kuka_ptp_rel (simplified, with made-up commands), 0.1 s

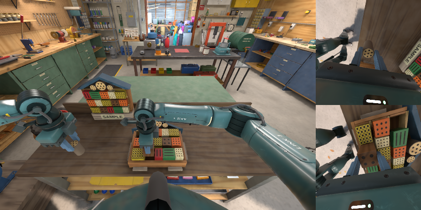R joints 72 9 -85 99 -108 94 -2, 374 43 142, 1 0 -100, 100 1 1, 47. L joints 88 80 -93 124 -94 85 -43, 352 336 190, 1 0 -100, 100 4 1, 33. Torso joints 471. Base. Head 0 40. Camera 114 0 588, 77 0 -64, 0 -100 0

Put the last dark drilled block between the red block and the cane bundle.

R: PTP_REL {A1 -0.20, A2 0.12, A3 -0.23, A4 0.15, A5 -0.36, A6 -0.21, A7 0.33}
R: GRIP(37.4)
L: GRIP(0.2)
